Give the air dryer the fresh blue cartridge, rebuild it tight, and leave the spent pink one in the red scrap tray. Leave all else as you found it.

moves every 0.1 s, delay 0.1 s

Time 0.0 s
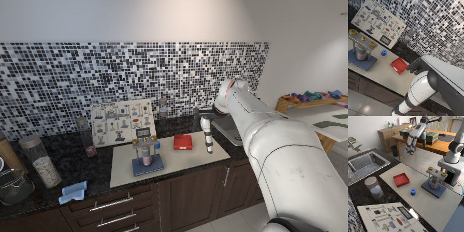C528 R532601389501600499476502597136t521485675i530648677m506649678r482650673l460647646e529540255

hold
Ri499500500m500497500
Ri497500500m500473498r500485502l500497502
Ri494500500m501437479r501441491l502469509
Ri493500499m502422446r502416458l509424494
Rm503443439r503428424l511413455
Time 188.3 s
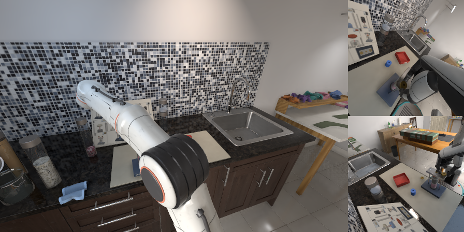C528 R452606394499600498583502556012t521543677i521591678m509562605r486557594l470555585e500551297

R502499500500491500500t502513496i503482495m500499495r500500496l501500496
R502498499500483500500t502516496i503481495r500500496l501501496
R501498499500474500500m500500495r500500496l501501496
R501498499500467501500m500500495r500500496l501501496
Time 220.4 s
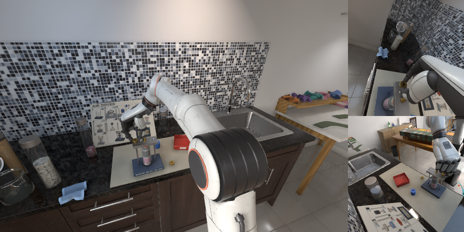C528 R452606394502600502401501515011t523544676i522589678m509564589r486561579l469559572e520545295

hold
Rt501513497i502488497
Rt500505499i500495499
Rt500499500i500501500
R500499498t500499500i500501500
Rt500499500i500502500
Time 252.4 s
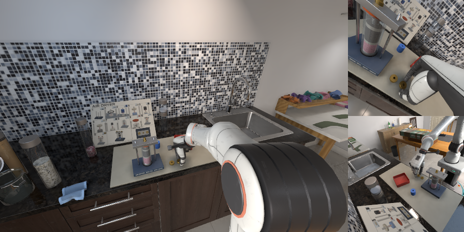C528 R507650404502600499468502595020t521538677i522594678m509564590r486561580l468559573e530541281

Rt500499500m500500507r500498509l501498505
Rm500501506l502496505
R501496500m500501506r500501505l501498504
R501494500m500500503r500500503
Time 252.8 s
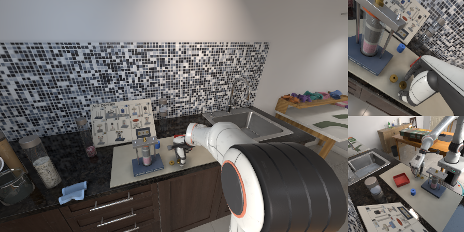C528 R507650404502600498468502595023t521536677i522598678m509562599r486558589l469556579e530541281

R500495499m499500503r500500503l501500502
Rm499500503r500499502l501501502
Rr500499502l500501502
Rm500500502
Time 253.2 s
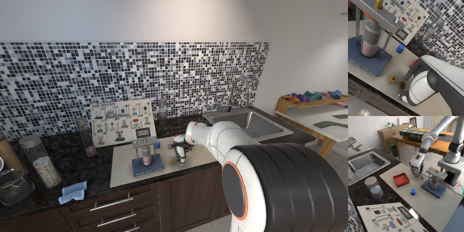C528 R507648404502600499468502595023t521536677i522598678m509562604r486557593l470555583e530541280

R501499499t500504500i499497500
R501496499t500505500i499495500m500500501
R500491499t500505500
R500483500t500504500i500494500
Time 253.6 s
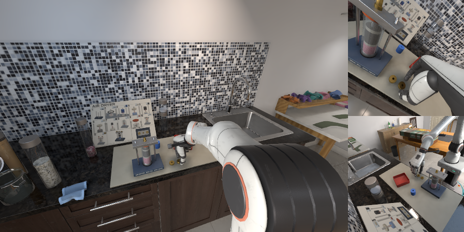C528 R507647404502600498468502595018t521539677i521595678m509562605r486557594l469556584e530541280

R500476500500499500500t500503499i500496499r500500499
R499467500t500509498i501490498m500500497r500501497l501500497
R499460499t500501499i500497499m500501500r500501500l501500500
R500457499t501506499i501492499m500500498r500500498l501500498
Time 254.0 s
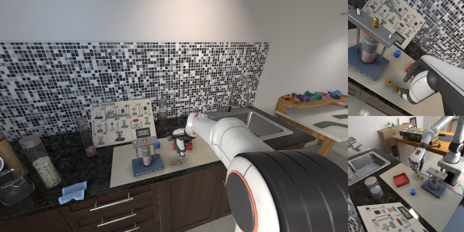C528 R507633404501600499468502595006t522547675i522587677m509562603r486557592l470556583e530540274

R500457499500499500500t500495501i499503501m500500502r500500502l500500502
R500459499t500502500i500497499m500500499r500500499l500500499
R499458499499499500500t499496501i499505501m500500502r500500502l500500502
R497459499l500500501
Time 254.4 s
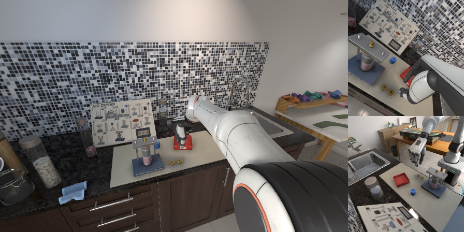C528 R506614403502600499467501594007t522545676i522586677m509562604r486557593l470556583e530540271

R494460499t500497501
R485464497
R476471496500499500500
R467481496
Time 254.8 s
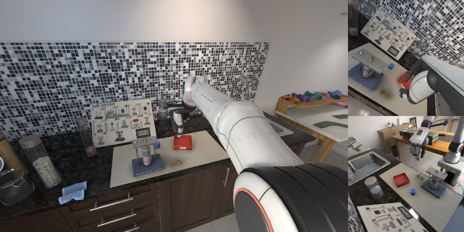C528 R500599402502600499466502594012t521542677i522589678m509562606r486557594l470555585e530540270

R462490495
R460497494
R460499494
R460500494
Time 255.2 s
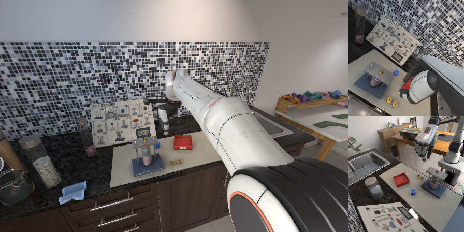C528 R482596400502600499466502594012t521542677i522589678m509562606r486557594l470555585e529540272

R461499495
R464500495
R469503494
R479509496
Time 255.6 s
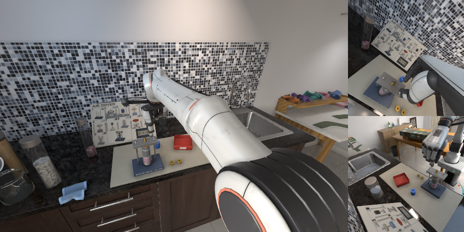C528 R468597398502600499466502594012t521542677i522589678m509562606r486557594l470555585e527540275

R488512497
R495511499
R499507499
hold
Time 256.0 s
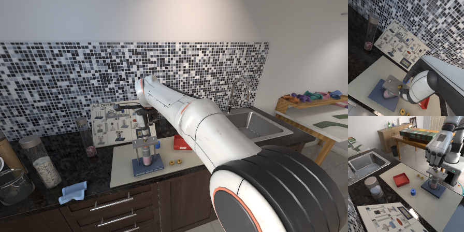C528 R463602398502600499466502594012t521542677i522589678m509562606r486557594l470555585e526540276

R501500499
hold
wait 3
R502499499
hold
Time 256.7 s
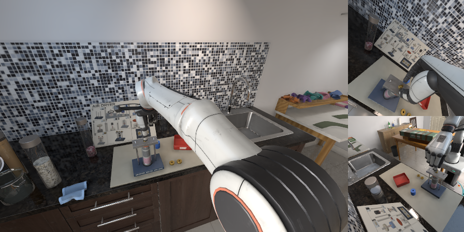C528 R463602398502600499466502594012t521542677i522589678m509562606r486557594l470555585e526540275

hold
Rt500501500i500499500
R501500500t500503500i500498500
Rt501509498i501493498m500500497r500500498l501500498
R501501499t500503499i500498499m499500500r500500499l501500500
R501502499t500508498i501493498m500500498r500500497l500500498
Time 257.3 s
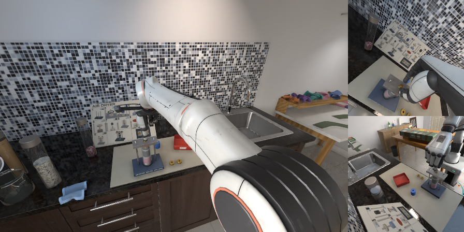C528 R463602398502600499466502594004t522548676i522585677m509562604r486557593l470555584e526540276

R501503499t499497501i499503501m500500502r500500501l500500501
R501504500t500502500i500499500m500500499r499500500l500500499
R500504500t501507498i501493498m500500496r500501497l500501497
R500504499t500497501i500502501m500500501r500500501l500500501
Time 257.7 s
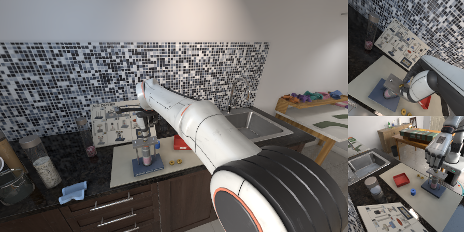C528 R463604398502600499466502594003t521549676i522585677m509562604r486557593l470555584e526540276

R500504499
R501503499t499492502i498507502m500500503l500500502
R501502500t500497501i499503501m500500501l500500501
Ri500501500
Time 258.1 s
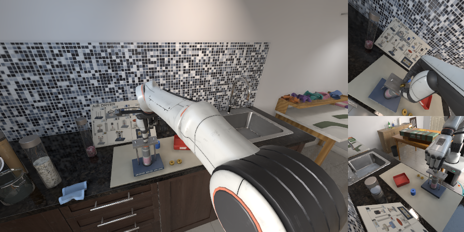C528 R462606398502600499466502594008t521545677i522587678m509562605r486557594l469556584e526540276

R501500499t500501500
R501500499l501500500
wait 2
Rt500506500i500496500
hold
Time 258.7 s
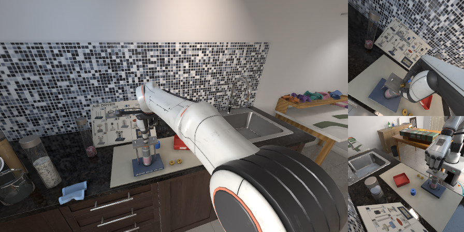C528 R462606398502600499466502594007t521546677i522587678m509562606r486557594l470556585e526540276

Ri500495500
Rt500505500i500495500
Rt500500499i500495500
Rt500501500i500499500
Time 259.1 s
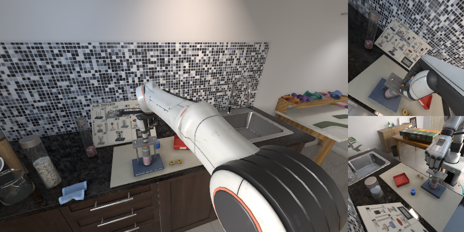C528 R462606398502600499466502594000t521551677i522582678m509562606r486557594l470556585e526540276

Rt501511496i502491496m500500498r500500498l500500498
Rt502522493i503482493m500499495r500500496l500500496
Rt503529489i505475489r500500496l501500496
Rm500500495r500500496l501501496
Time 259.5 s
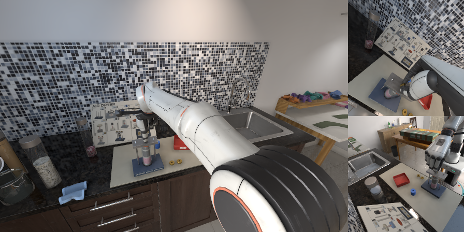C528 R463606398502600499466502594000t521553676i523580678m509561602r486557591l470556582e526540276

Rm500500495r500500496l501501496
Rt503526490r500500496
Rm500500496r500501496l500501497
Rm500500496r500501496l500501497
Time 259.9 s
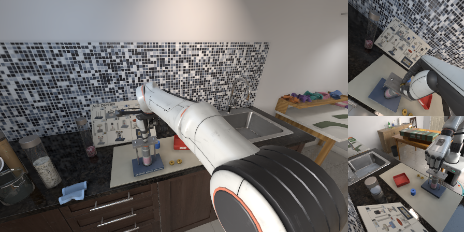C528 R463606398502600499466502594000t522554676i526580678m509561597r486557586l470557578e526540276

hold
Rm500500496r499501496l500501497
R500497499
R500496499t503526490m500501497r499502498l500501498
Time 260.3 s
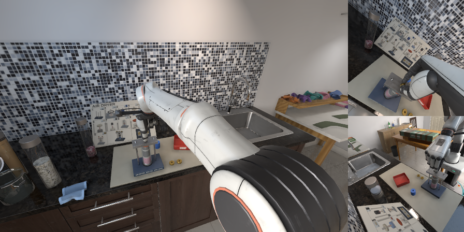C528 R463606398502600499466502594000t522554676i526580678m509561592r486558582l469558574e526540276

R500495499
R501495499m500502498r500502499l500501499
R501494499
R500492499t504526490r500502499
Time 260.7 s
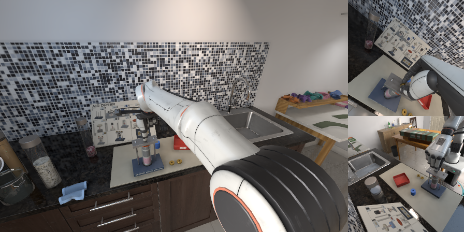C528 R463605398502600499466502594000t522554676i526580678m509563589r486560580l469559573e526540276

R500492499
R500492499
R500493499
R501493499
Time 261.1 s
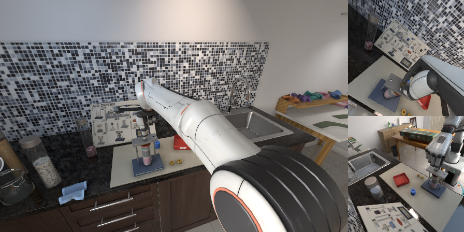C528 R462602398502600499466502594000t522554676i526580678m509563589r486561580l469560572e526540276

R501492499
R501492500
R501492500
R501493499
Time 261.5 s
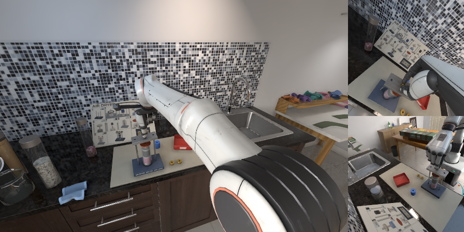C528 R462600398502600499466502594000t522554676i526580678m509563589r486561580l469560572e526540276

R501493499
R501493499
R501493499
R501494499t505526490
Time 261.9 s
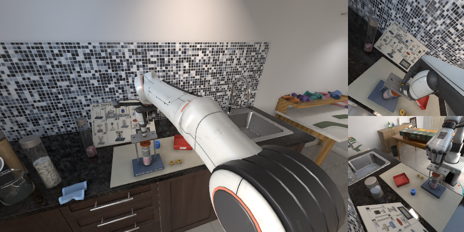C528 R462598398501600499466502594000t522554676i526580678m509563589r486561580l469560572e526540276

R501496499
R501497499
hold
hold
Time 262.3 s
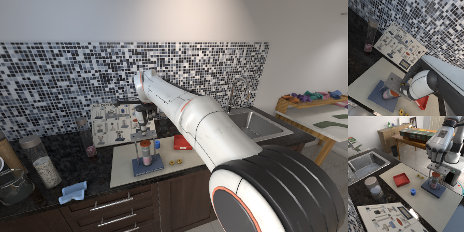C528 R462596398502600499466502594000t523554676i526580678m509563589r486561580l469560572e526540276

hold
hold
hold
R504496501t505523491i501478491
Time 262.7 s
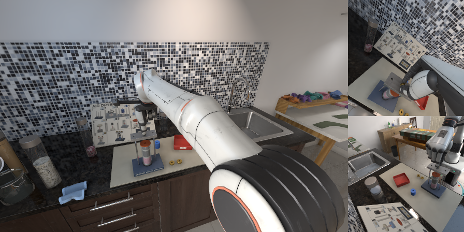C528 R462596398502600499466502594000t523554676i526580678m509563589r486561580l469560572e526540276

R507494502t504521492i500480492
R512491504t504519493i500482493
R517489506t503518494i502483494
R525490509t501517494i502484494m500501500
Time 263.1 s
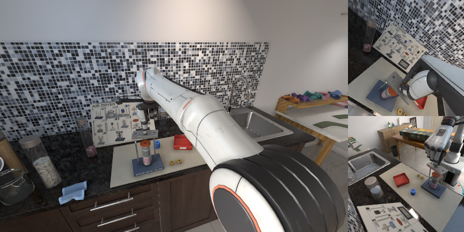C528 R466594399502600499466502594000t526554676i523581678m509563589r486561580l469560572e526540276

R532494512t501516495
R534496513t500516495i502484495
R535498514
R535499514t500515495
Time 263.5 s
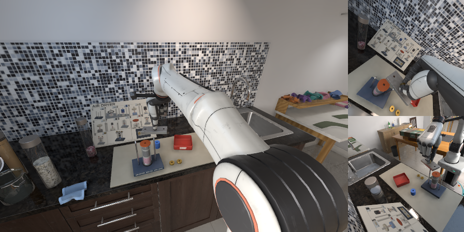C528 R477592404501600499466502594000t526553676i523581678m509564589r486561580l469560572e527540277

R534500513i503484494
R534502513t500515495
R534504514
R533505515
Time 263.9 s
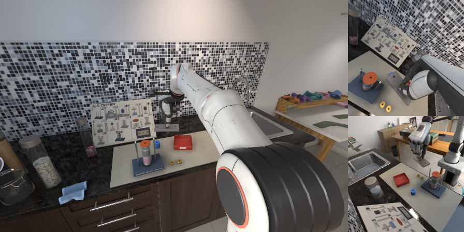C528 R492593411501600499466502594000t525554676i523581678m509564589r486561580l469560572e528541280

R532506515t499514495
R531508515
R531509516
R530510516
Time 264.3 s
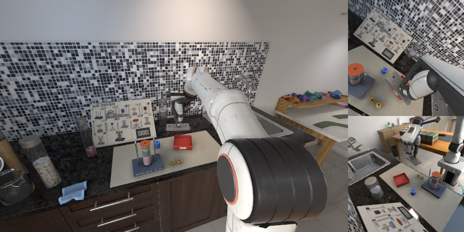C528 R507596418501600498466502594000t524553676i523581678m509564589r486561580l469560572e530542285

R530511517
R530511517
R530511517
R530511516
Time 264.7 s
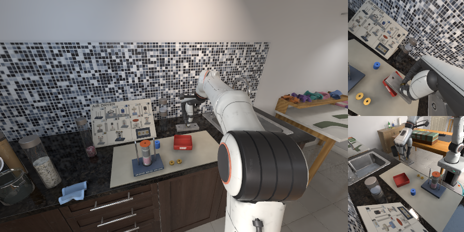C528 R521602427501600498465502594000t524553676i523581678m509564589r486561580l469560572e533545295

R529511516
R529510516
R530511516
R529511516
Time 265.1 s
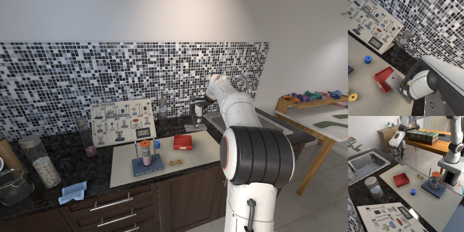C528 R534608435501600498465502594000t524553676i523581678m509564589r486561580l469560572e537548304

R529512516
R528514515t499515495
R526518513
R522524511
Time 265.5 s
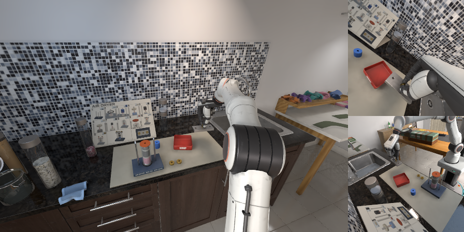C528 R545613441501600498466502594000t523553676i523581678m509564589r486561580l469560572e540552310

R517528509
R511531506
R506532502
R502532500
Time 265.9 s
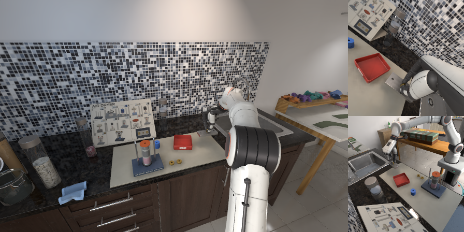C528 R553628446501600498465502594000t522553676i523581678m509564589r486561580l469560572e544557317

R500529499
R499524499
R500518498
R500511498
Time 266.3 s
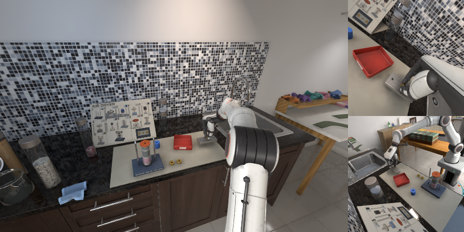C528 R554641446501600498466502594000t522553676i523581678m509564589r486561580l469560572e544558318

R500506499
hold
hold
hold
